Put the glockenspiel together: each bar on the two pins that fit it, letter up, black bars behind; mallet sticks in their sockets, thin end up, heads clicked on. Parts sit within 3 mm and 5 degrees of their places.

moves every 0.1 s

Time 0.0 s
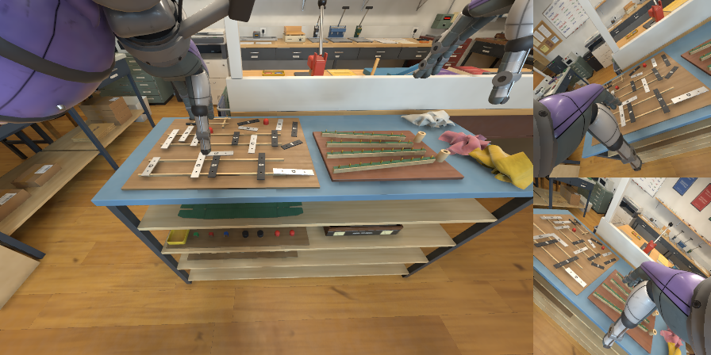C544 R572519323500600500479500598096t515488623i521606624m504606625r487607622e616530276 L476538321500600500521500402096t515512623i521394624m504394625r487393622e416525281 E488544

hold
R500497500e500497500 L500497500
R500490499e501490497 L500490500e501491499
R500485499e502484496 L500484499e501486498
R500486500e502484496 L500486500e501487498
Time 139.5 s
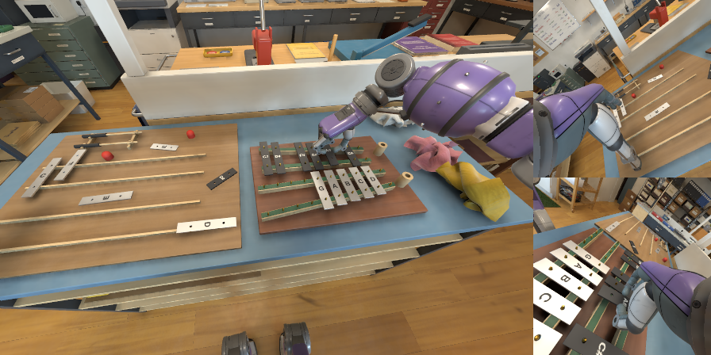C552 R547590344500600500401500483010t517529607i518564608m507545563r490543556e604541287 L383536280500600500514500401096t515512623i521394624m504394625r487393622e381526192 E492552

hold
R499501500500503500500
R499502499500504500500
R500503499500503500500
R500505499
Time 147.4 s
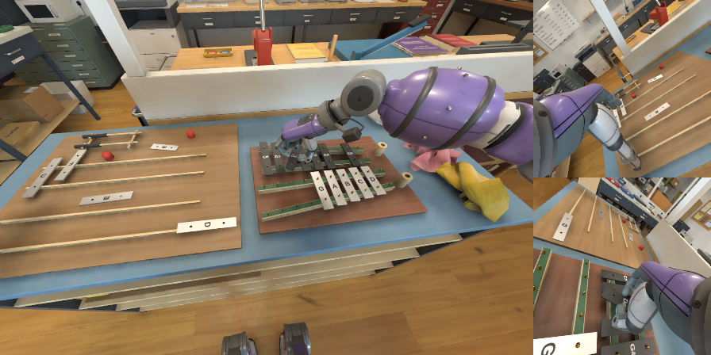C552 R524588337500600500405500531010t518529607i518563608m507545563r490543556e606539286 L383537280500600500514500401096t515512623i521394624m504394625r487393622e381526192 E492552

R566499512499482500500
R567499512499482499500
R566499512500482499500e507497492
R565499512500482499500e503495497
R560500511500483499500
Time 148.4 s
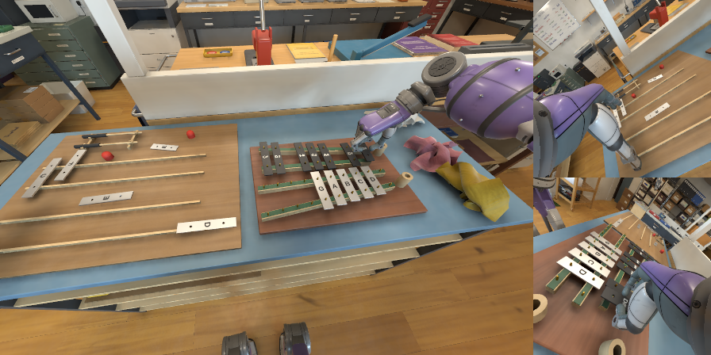C552 R573590346499600500401499486010t518529607i518563608m507545563r490543556e610539281 L383537280500600500514500401096t515512623i521394624m504394625r487393622e381526192 E492552

R500500500500500499500
hold
R500502500500500499500
R500503499500499499500
R501504499
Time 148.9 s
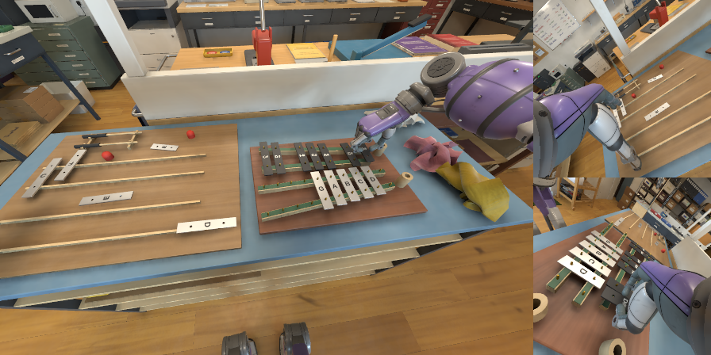C552 R573590346500600500401501486010t518529607i518563608m507545563r490543556e610539281 L383537280500600500514500401096t515512623i521394624m504394625r487393622e381526192 E492552

R501505500
R500507500
R500508500
R500506500
hold
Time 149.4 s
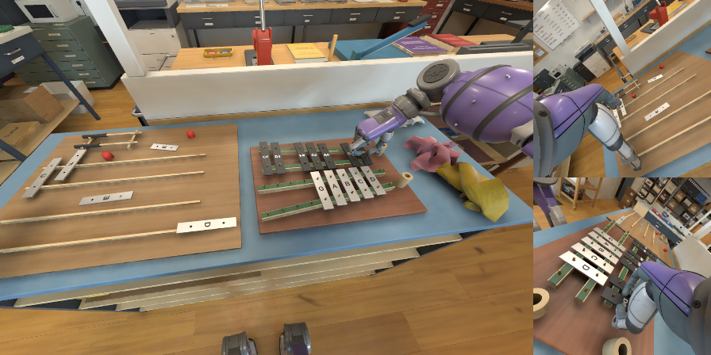C552 R573594346501600500401501485010t518529607i518563608m507545563r490543556e610540282 L383537280500600500514500401096t515512623i521394624m504394625r487393622e381526192 E492552

hold
hold
R500499500t500504498i501496498
Rt501500500i500499500
R500498500t500499500i500501500
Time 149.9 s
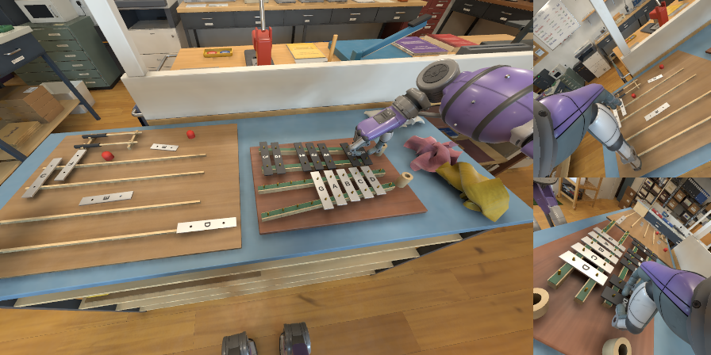C552 R573594346501600500401501485011t518529607i518563609m507545563r490543556e609540282 L383537280500600500514500401096t515512623i521394624m504394625r487393622e381526192 E492552

R500497500t500498500i500502500
R500494500t499497500i499503500
R500491500t499497500i499505500m500499505r500498504
R500488500m500500506r500499505
R498486500500501500500t500499499i500502499m500500506r500499505
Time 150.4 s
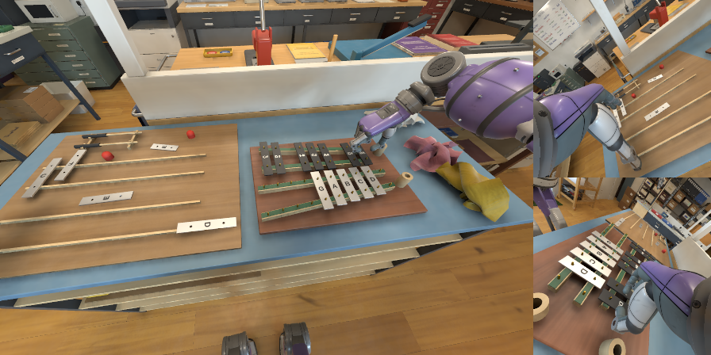C552 R573589346501600500401501486017t517525607i517569608m507545568r490541560e610539282 L383537280500600500514500401096t515512623i521394624m504394625r487393622e381526192 E492552

R489485500500503500500m500500505r500499506
R477485499499507500500m499499505r500499505
R458491499499516500500e503495497
R442498498498524501500e502497498
R433502497498528501500m500500501r500500501e499500501
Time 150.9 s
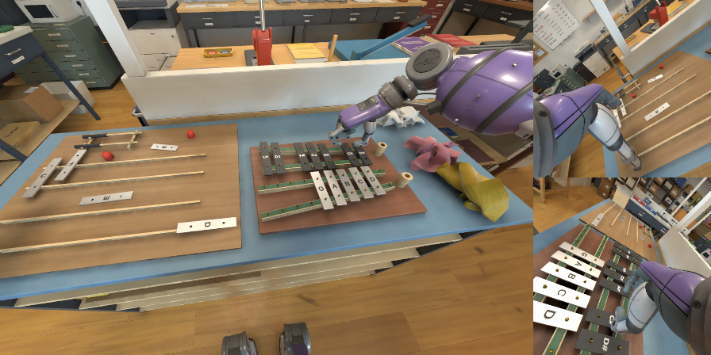C552 R555585345501600498401501511016t517525606i517569608m506544574r490540565e611537281 L383537280500600500514500401096t515512623i521394624m504394625r487393622e381526192 E492552

R429503496499528502500e494501507
R429503493499528502500
R430503488499529502500
R432503481499528502500
R434503474499527502500
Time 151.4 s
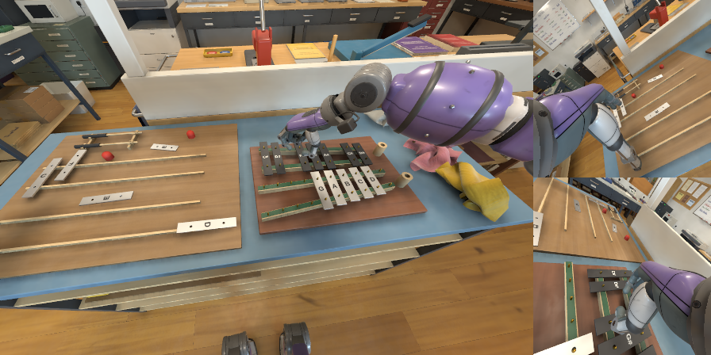C552 R520587339498600495418501557017t517525606i517569608m506544574r490540566e605537287 L383537280500600500514500401096t515512623i521394624m504394625r487393622e381526192 E492552

R438504467500526502500
R440503461500525502500
R445503457500523502500e459513526
R448502453499523502500e449515527
R450502450500523502500e438517526
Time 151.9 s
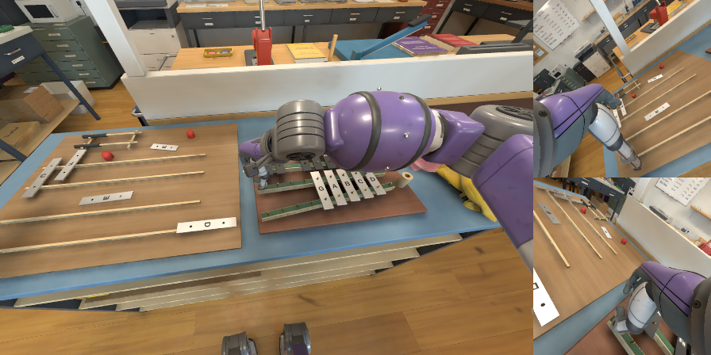C552 R493588320494600496445500583017t517525606i517569608m506544574r490540566e586543300 L383537280500600500514500401096t515512623i521394624m504394625r487393622e381526192 E492552

R451502450500523502500e426520522
R450503449499523501500e417521517
R453504452499522501500e413513509
R462507461499517501500e428499503
R472508471500512501500e446490501
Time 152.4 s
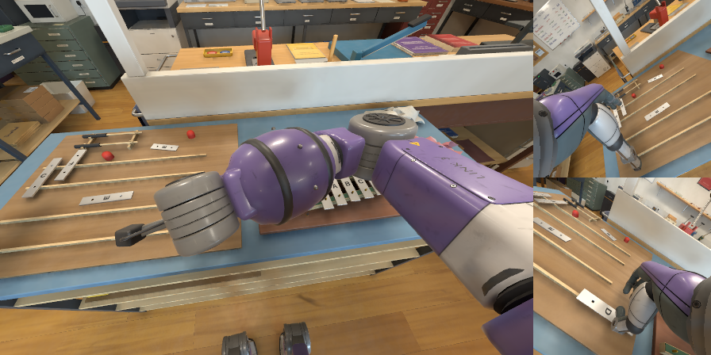C552 R470590297490599499479499598017t517525606i517569608m506544574r490540566e547550307 L383537280500600500514500401096t515512623i521394624m504394625r487393622e381526192 E492552

R486506484500506500500e471491500
Re489496500
R500500500
hold
R500501500
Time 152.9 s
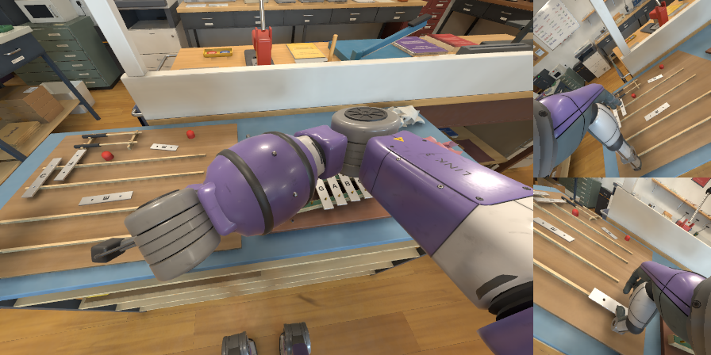C552 R466591293490599499484499599017t517525606i517569608m506544574r490540566e540548307 L383537280500600500514500401096t515512623i521394624m504394625r487393622e381526192 E492552

R500508500
R501516500
R501517500
R501513500
R501510500
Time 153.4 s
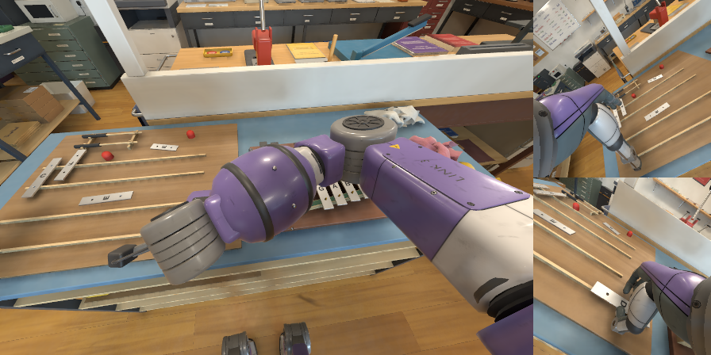C552 R466598293490600499484499599017t517525606i517569608m506544574r490540566e541551306 L383537280500600500514500401096t515512623i521394624m504394625r487393622e381526192 E492552

R500509500
hold
R500502499
hold
hold
Rt500503500i500497500
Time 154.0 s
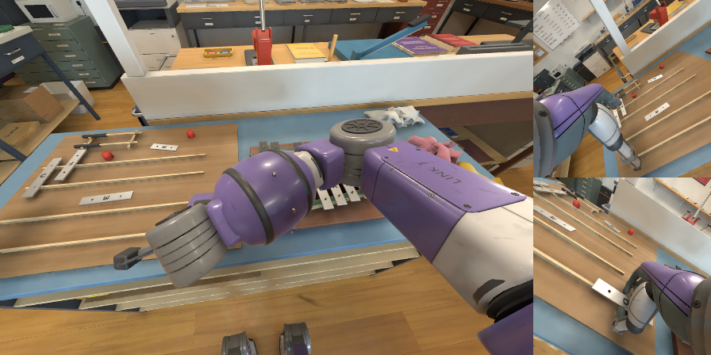C552 R466600293490599499484499599017t517525606i517569608m506544574r490540566e541552306 L383537280500600500514500401096t515512623i521394624m504394625r487393622e381526192 E492552

Rt500505500i500495500
hold
Rt500503500i501495500
Rt500497500i500499500
Rt500500499i501497498m500500499r500500499
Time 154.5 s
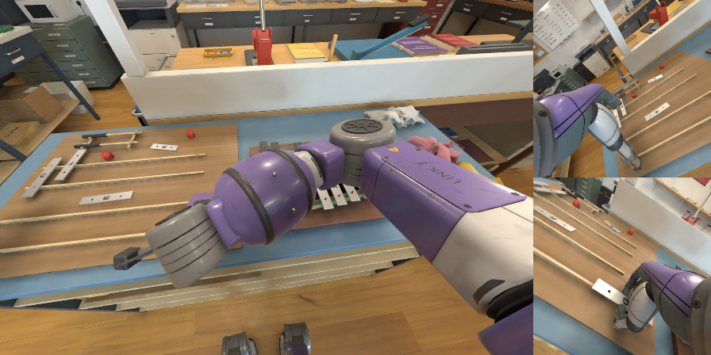C552 R466599293490599499484499599011t517528606i518564608m506544574r490540566e541552306 L383537280500600500514500401096t515512623i521394624m504394625r487393622e381526192 E492552

Rt500504498i501495497m500500497r500500497
Rt500506498i501494497
R500499500t500504498i500495498m500500497r500500497
R500496501t501506498i501493498m500500497r500500497
R500491501m500500497r500500497
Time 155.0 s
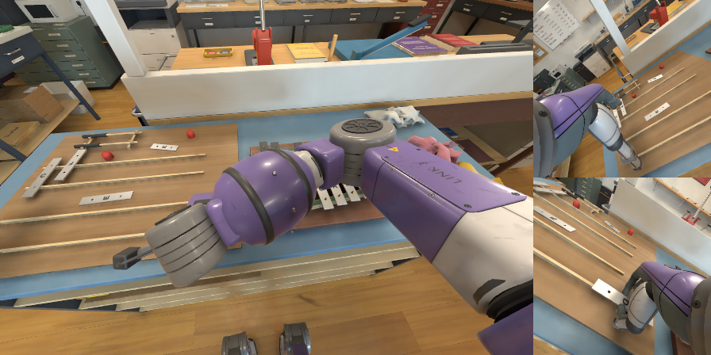C552 R466599293490599499484499599010t518529606i518564608m506544570r490540562e541552306 L383537280500600500514500401096t515512623i521394624m504394625r487393622e381526192 E492552

R500487500m500500497r500500497e499491503
R500486500
R500491500t500506497m500500497r500501497
hold
Rm500500497
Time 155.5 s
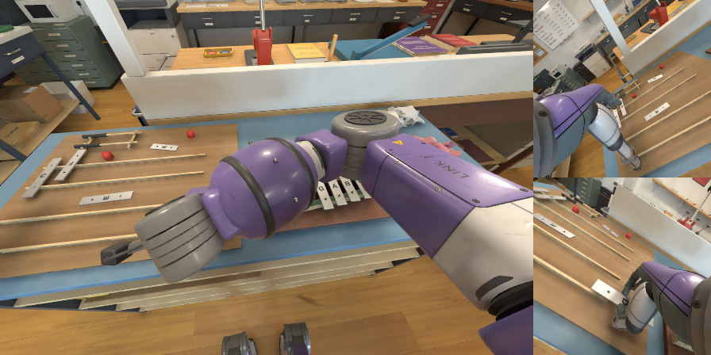C552 R467594293490599499484499599010t518529607i518563608m506544565r490541557e540549307 L383537280500600500514500401096t515512623i521394624m504394625r487393622e381526192 E492552

Rm500501498r500501499
R501499501
R505496506500497500500
R511493513500493500500t499506497i501493496m500501499r500501499
R517493520500483499500
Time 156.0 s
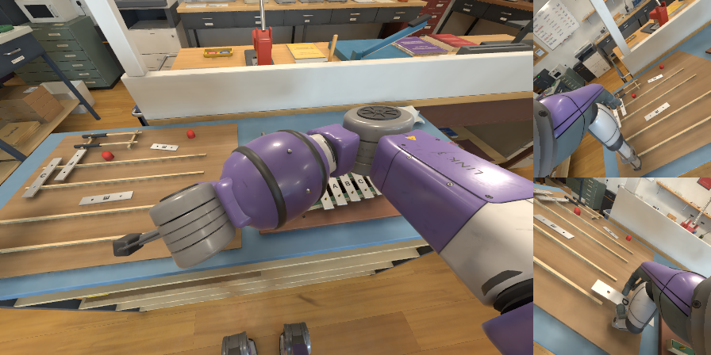C552 R469592296490600499477499597011t518529607i518563608m506545563r490543556e545548308 L383537280500600500514500401096t515512623i521394624m504394625r487393622e381526192 E492552

R521495524500474498500
R525496528500467498500e565477498
R528496530501465498500e567476492
R531496527501465498500e564476487
R533497522501465499500e557478483
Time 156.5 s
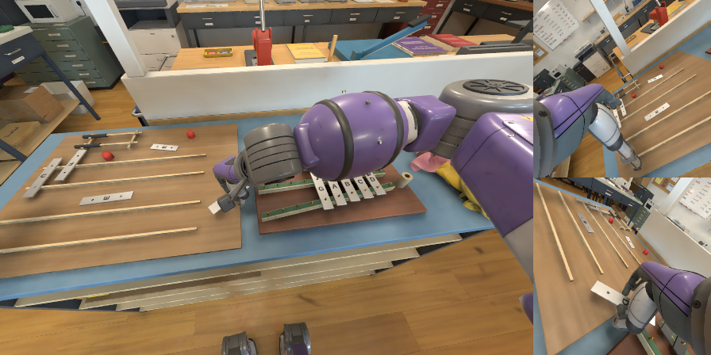C552 R482591308496600496432500573011t517529607i518563608m506546563r490543556e575537306 L383537280500600500514500401096t515512623i521394624m504394625r487393622e381526192 E492552

R534497515501465499500e550481481
R535496508501464499500e543483480
R535496501501465500500e536485480
R534497495501466500500
R531498493502466500500
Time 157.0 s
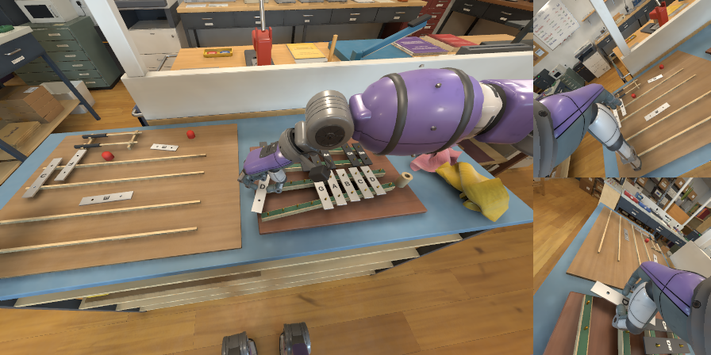C552 R501589311500600498401500515011t517529607i518563608m506546563r490543556e596529296 L383537280500600500514500401096t515512623i521394624m504394625r487393622e381526192 E492552

R526499492502468499500
R523502493501476499500
R519504493500486499500
R513503496499494499500
R505501498
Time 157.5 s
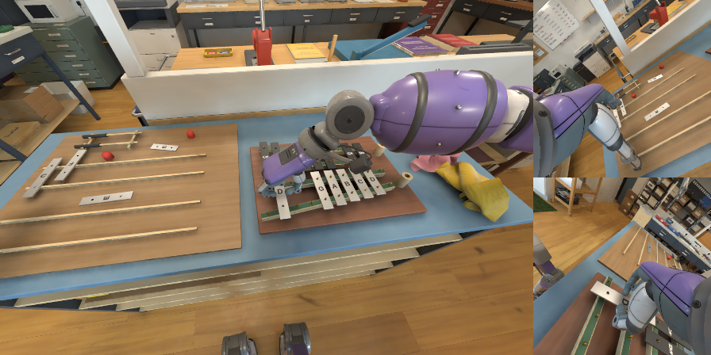C552 R510590308501600500401501485011t517529607i518563608m506546563r490543556e602530291 L383537280500600500514500401096t515512623i521394624m504394625r487393622e381526192 E492552

hold
R499501500500500500500
hold
hold
R501501499499501499500
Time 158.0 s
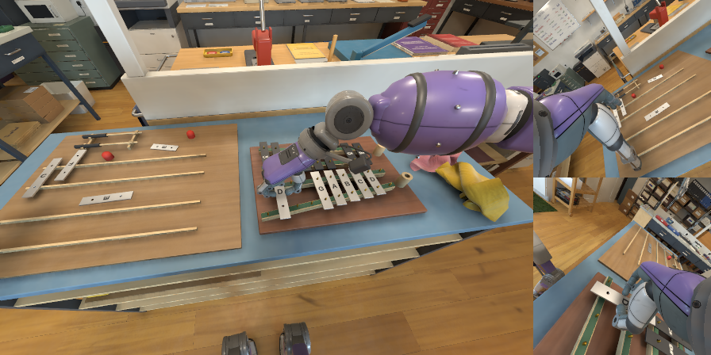C552 R510590308501600500401501485011t517529607i518563608m506546563r490543556e602530291 L383537280500600500514500401096t515512623i521394624m504394625r487393622e381526192 E492552

R501502498498501499500
R501502498498501500500
hold
hold
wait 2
R500501500499500499500
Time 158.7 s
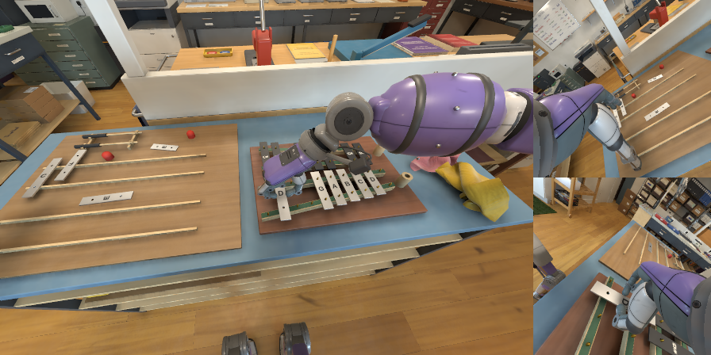C552 R510590307501600498401501486011t517529607i518563608m506546563r490543556e602531291 L383537280500600500514500401096t515512623i521394624m504394625r487393622e381526192 E492552

R500503500
R500505500
R500506500
R500507500
R500506500
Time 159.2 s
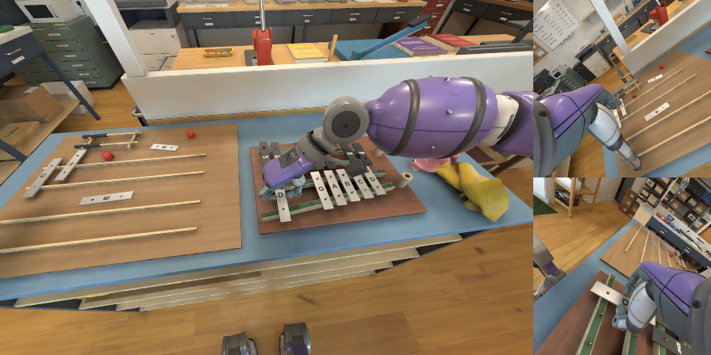C552 R510593307502600497401501486011t517529607i518564608m506546563r490543556e602532291 L383537280500600500514500401096t515512623i521394624m504394625r487393622e381526192 E492552

R500504500
R500502500
hold
hold
hold
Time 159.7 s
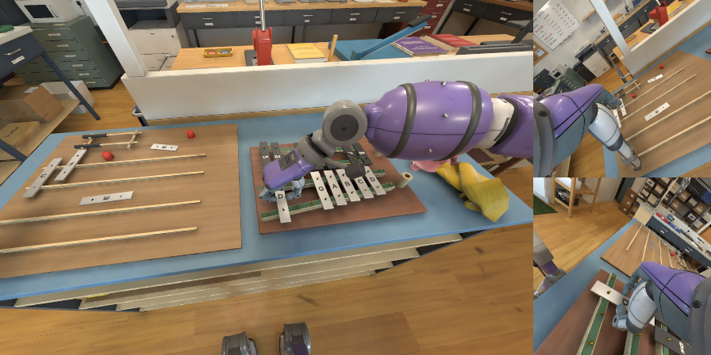C552 R510594307502600497401501486011t517529607i518564608m506546563r490543556e602532291 L383537280500600500514500401096t515512623i521394624m504394625r487393622e381526192 E492552

Rt500503498i501496499
R500499500t500501500i500499500
R500498500t500499500i500501500
R500497500t500498500i500502500
R500494500t500497500i500503500
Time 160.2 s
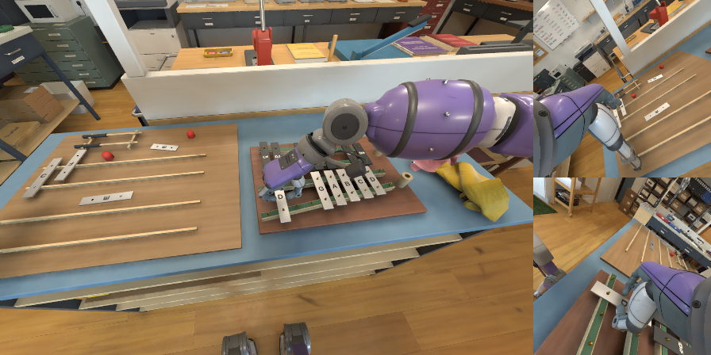C552 R510593307502600497401501486013t517528607i518565608m506546563r490543556e602532291 L383537280500600500514500401096t515512623i521394624m504394625r487393622e381526192 E492552

R500491500t500497500i499504500m500499504r500499504
R500487500m500498507r500497506e501491500
R500487500m500498507r500497507
R500491500m500500506r500499506
Rm500500505
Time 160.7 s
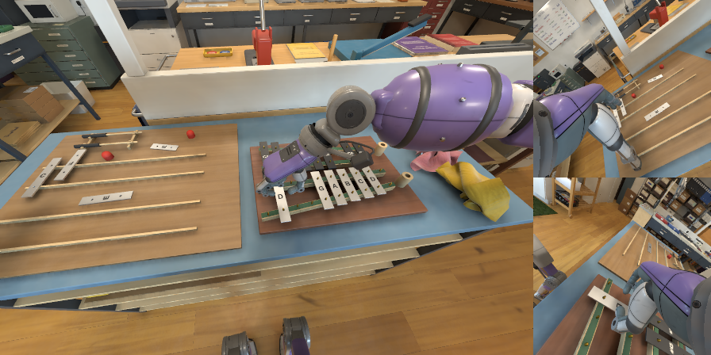C552 R510588307502600497401501486016t517525607i517568608m506543571r490540563e602529291 L383536280500600500514500401096t515512623i521394624m504394625r487393622e381526192 E492552

hold
Rr500500501
hold
B500502500
B500505500
B500509500
B500512500
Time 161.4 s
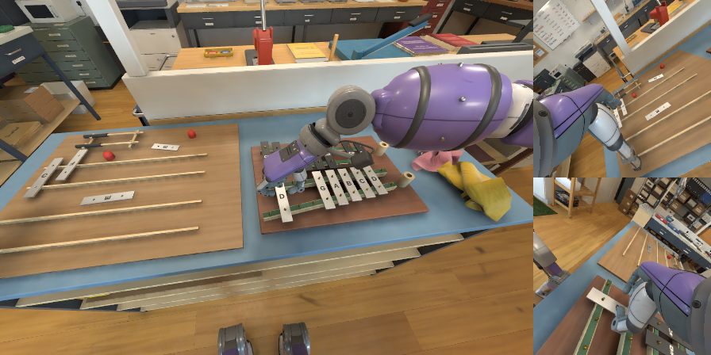C552 R510588307502600497401501486016t517525607i517568608m506543574r490540566e602529291 L383536280500600500514500401096t515512623i521394624m504394625r487393622e381526192 E492552

B500516500
B500519500
B500522500
B500525500
B500528500
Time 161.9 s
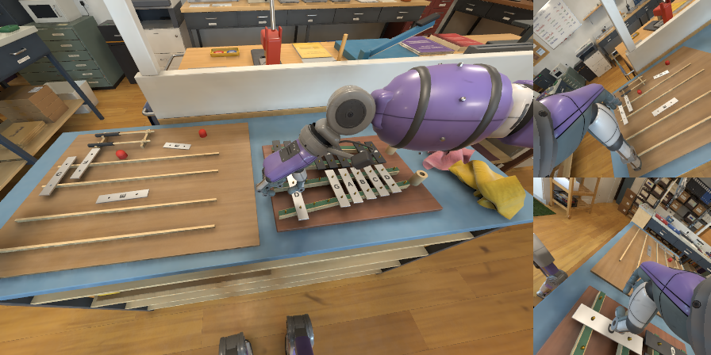C552 R510588307502600497401501486016t517525607i517568608m506543574r490540566e602529291 L383536280500600500514500401096t515512623i521394624m504394625r487393622e381526192 E492552

B500530500
B500532500
B500535500
B500538500
B500539500
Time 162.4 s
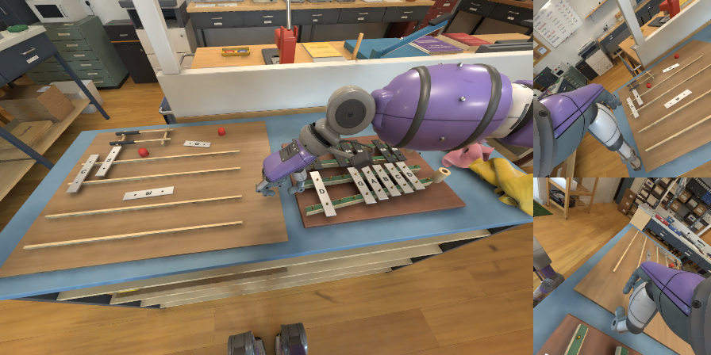C552 R510588307502600497401501486016t517525607i517569608m506543574r490540566e602529291 L383536280500600500514500401096t515512623i521394624m504394625r487393622e381526192 E492552

B500540500
B500540500
B500541500
B500542500
B500542500
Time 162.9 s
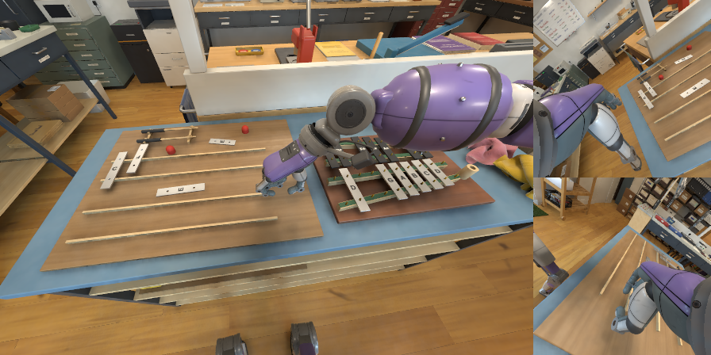C552 R510588307502600497401501486016t517525607i517569608m506543574r490540566e602529291 L383536280500600500514500401096t515512623i521394624m504394625r487393622e381526192 E492552

B500541500
B500541500
B500540500
B500538500
B500537500
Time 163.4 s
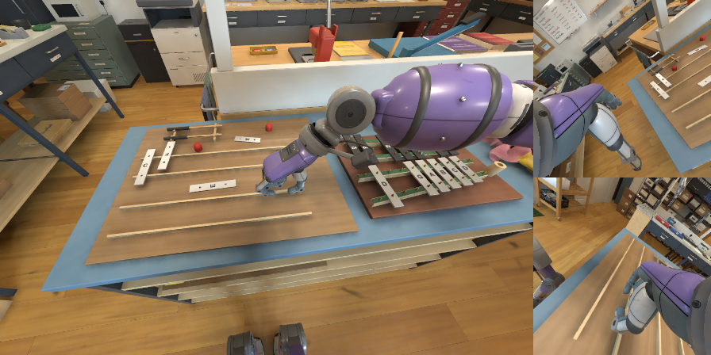C552 R511588307502600497401501486016t517525607i517569608m506543574r490540566e602529291 L383537280500600500514500401096t515512623i521394624m504394625r487393622e381526192 E492552

B500536500
B500534500
B500531500
B500529500
B500526500
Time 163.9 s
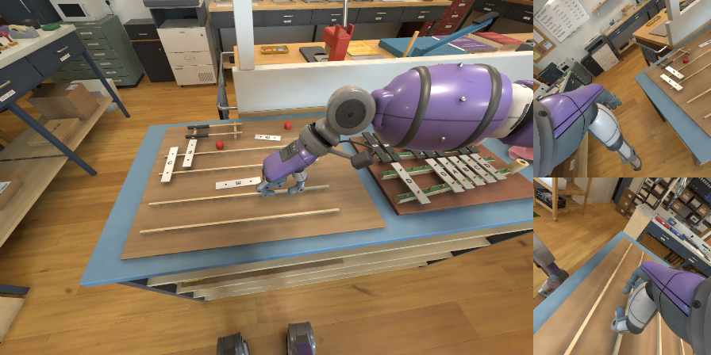C552 R511588307502600497401501486016t517525607i517569608m506543574r490540566e602529291 L383537280500600500514500401096t515512623i521394624m504394625r487393622e381526192 E492552

B500523500
B500520500
B500517500
B500513500
B500509500
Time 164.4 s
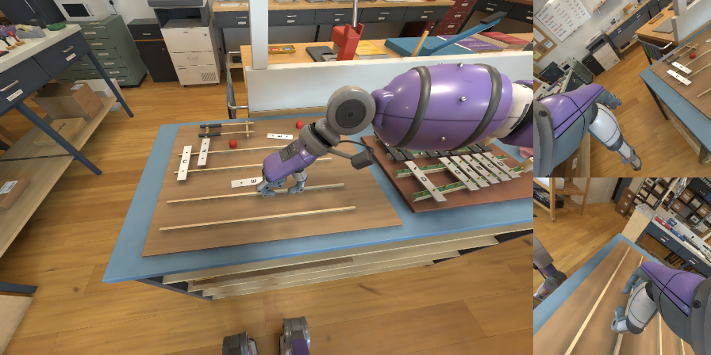C552 R511588307502600497401501486016t517525607i517569608m506543574r490540566e602529291 L383537280500600500514500401096t515512623i521394624m504394625r487393622e381526192 E492552

B500506500
hold
hold
hold
R491494505
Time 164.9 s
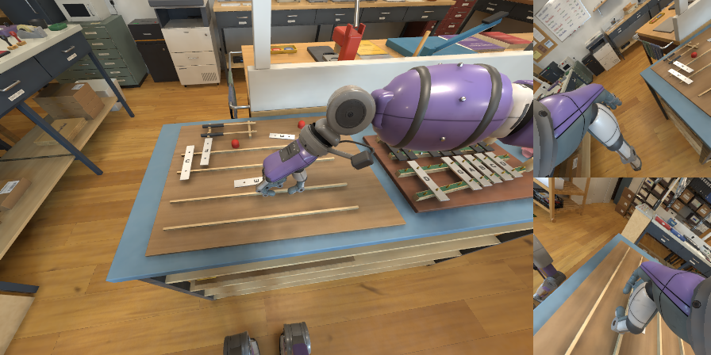C552 R510588307502600497401501486016t517525607i517569608m506543574r490540566e602529291 L383536280500600500514500401096t515512623i521394624m504394625r487393622e381526192 E492552

R479489510
R464491517
R453498523501500500500
R445503528501500501500e449501529
R444504529501501501500e446501525
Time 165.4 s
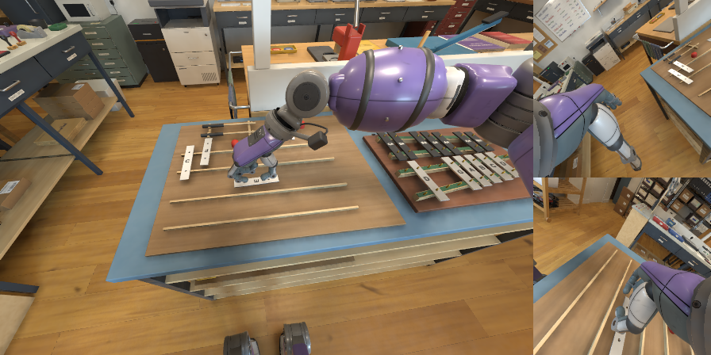C552 R492585317502600497401501486016t517525607i517569608m506543574r490540566e585528302 L383536280500600500514500401096t515512623i521394624m504394625r487393622e381526192 E492552

R442504529502501501500e443503521
R442503528e441506516
R441503529e438508511
R442504529501500501500e436509506
R443505529502501502500e434509501
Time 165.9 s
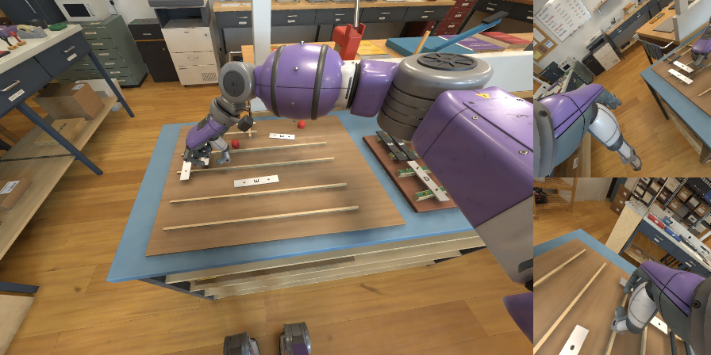C552 R466587330501600498401501486016t517525607i517569608m506543574r490540566e553532310 L383537280500600500514500401096t515512623i521394624m504394625r487393622e381526192 E492552

R445505528e435509494
R456507522
R468509516
R484507509
hold
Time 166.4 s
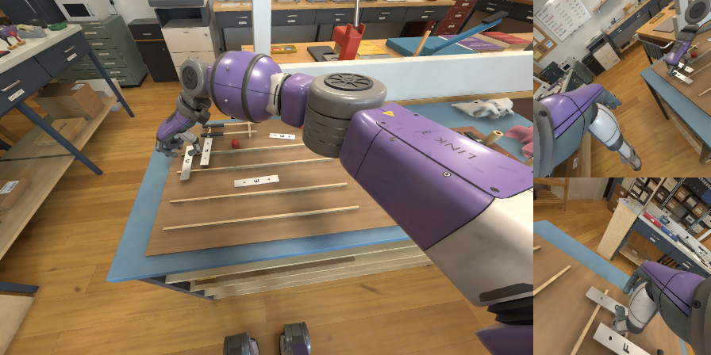C552 R443590341500600499401499487016t517525607i517569608m506543574r490540566e527536306 L383536280500600500514500401096t515512623i521394624m504394625r487393622e381526192 E492552

hold
hold
R500508501501500500500
R500516501502500501500
R500518501
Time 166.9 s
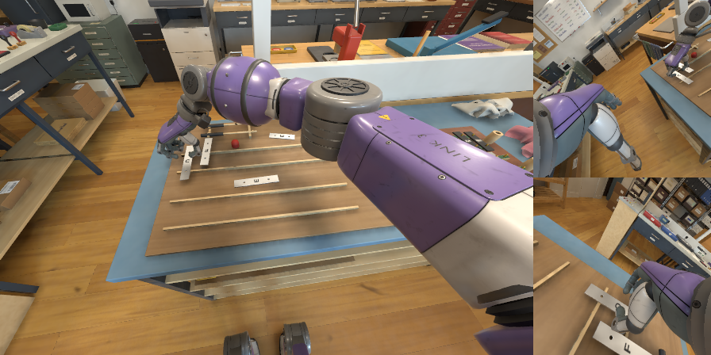C552 R443593342499600501401499487016t517525607i517569608m506543574r490540566e527538306 L383536280500600500514500401096t515512623i521394624m504394625r487393622e381526192 E492552

R501513501
R500510500
R500509500
hold
R500502500
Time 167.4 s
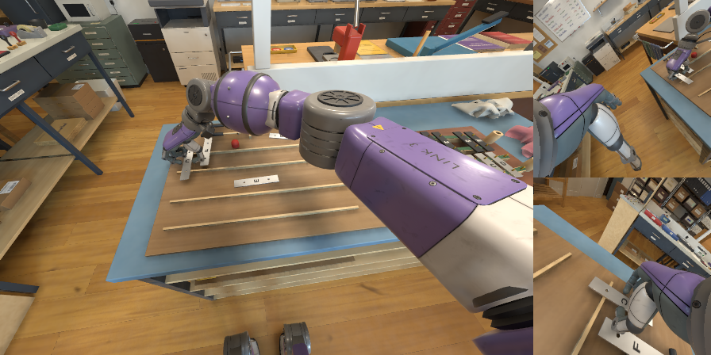C552 R443599342499600501401499487016t517525607i517569608m506543574r490540566e527541306 L383536280500600500514500401096t515512623i521394624m504394625r487393622e381526192 E492552

R500500500
hold
hold
Rt501505500i501495500
hold
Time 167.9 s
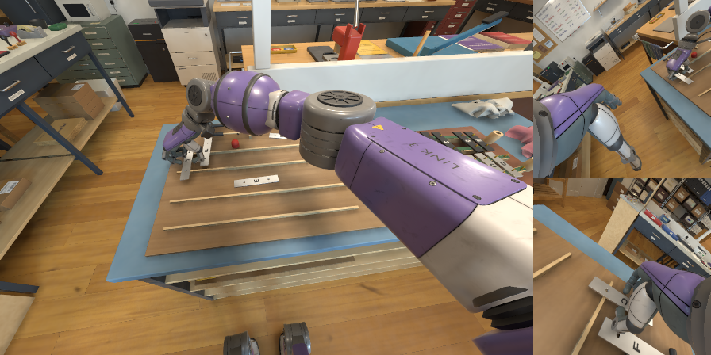C552 R443599342499600501401499487014t517526607i517567608m506543574r490540566e527541306 L383536280500600500514500401096t515512623i521394624m504394625r487393622e381526192 E492552

Ri500495500
Rt500501500i501494500
Rt499500499i500497499
Rt500502498i501497498m500500498r500500498
R500498500m500500497r500500497
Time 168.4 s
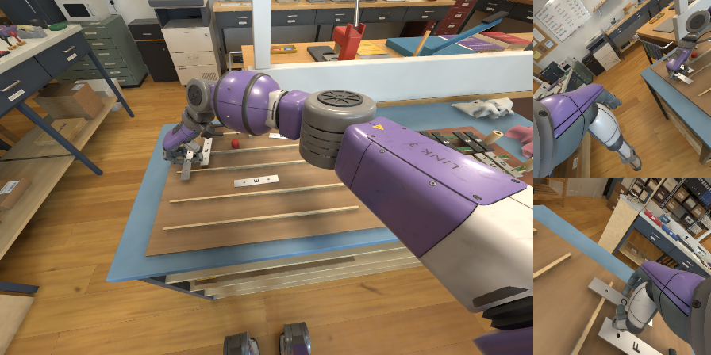C552 R443598342499600501401499487010t517528607i518563608m506543573r490540565e527541306 L383536280500600500514500401096t515512623i521394624m504394625r487393622e381526192 E492552

R500494500t501505498i501495498m500500497r500500497
R500489500t500505498i501494498m500500497r500500497
R500486500i501493497m500500497r500500497
R500488500t500506497i501492496m500500497r500500497
R500494500
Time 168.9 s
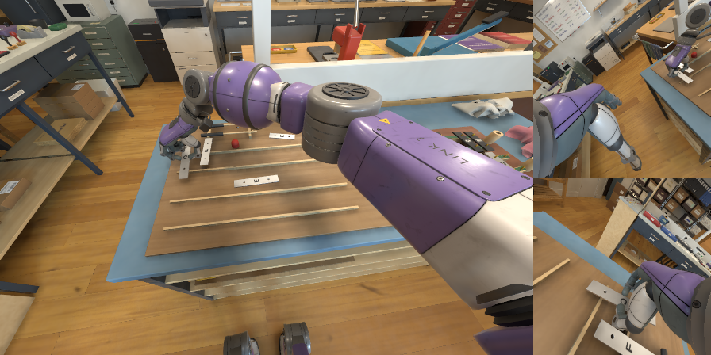C552 R443594342499600501401499487010t518529607i518563608m506543568r490540560e527538306 L383536280500600500514500401096t515512623i521394624m504394625r487393622e381526192 E492552

Rt500507497m500500497r500501498
hold
Rm500500497r500501498
R507497499e509495504
R520494497e527492508
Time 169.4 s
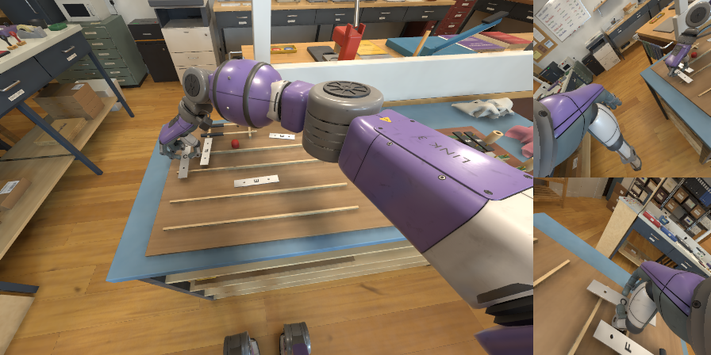C552 R444593342499600501401499487010t518529607i518563608m506544564r490541557e529537307 L383536280500600500514500401096t515512623i521394624m504394625r487393622e381526192 E492552

R539492495m500501499r500501499e547491512
R555495493499500500500e561494510
R566497492e570495505
R570498490498499499500e570497498
R570498489e568498491
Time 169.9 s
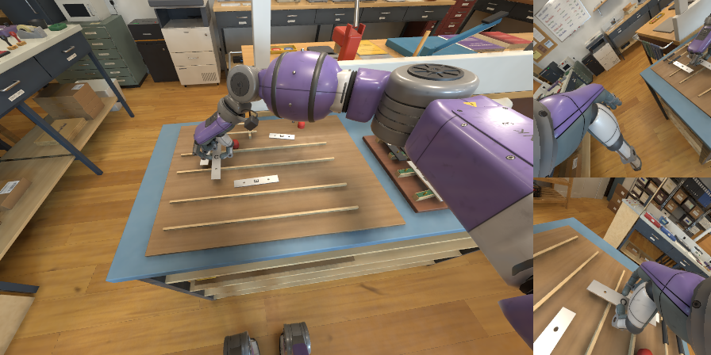C552 R470590338499600501401499487010t518529607i518563608m506544563r490542556e559534310 L383537280500600500514500401096t515512623i521394624m504394625r487393622e381526192 E492552

R572498490e566498486
R570498490e561498481
R572499490498499499500e559499476
R571498490e556499471
R571499491e550499469
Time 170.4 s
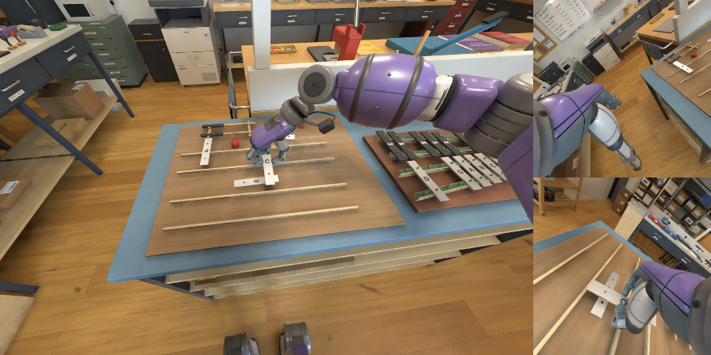C552 R506589333499600500401499486010t518529607i518563608m506544563r490542556e590533299 L383536280500600500514500401096t515512623i521394624m504394625r487393622e381526192 E492552

R572498491498500500500e548499465
R571498490e543498463
R572499490498499499500e539499461
R571498491e533496462
R571499491e529497462
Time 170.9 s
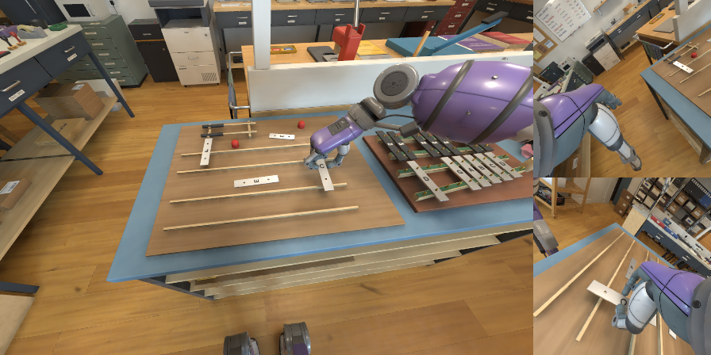C552 R542589328499600498401499486010t518529607i518563608m506544563r490542556e612532280 L383537280500600500514500401096t515512623i521394624m504394625r487393622e381526192 E492552

R571498491498500499500e524496465
R573498490e521496465
R570498491e516495470
R571498491499499499500
R567498491
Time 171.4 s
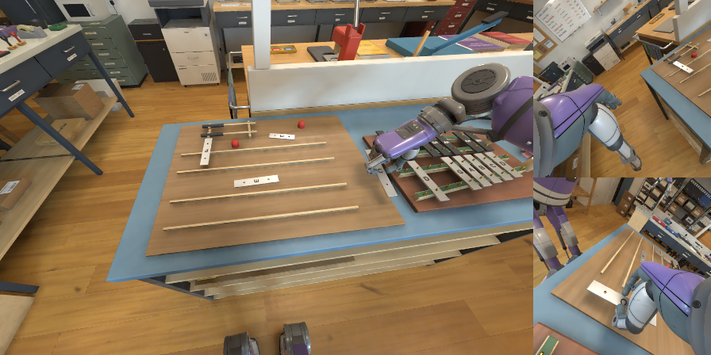C552 R578588323500600497401499485010t518529607i518563608m506544563r490542556e622530263 L383537280500600500514500401096t515512623i521394624m504394625r487393622e381526192 E492552

R561501492
R549504493
R531505496499500499500
R514503499
R503501500
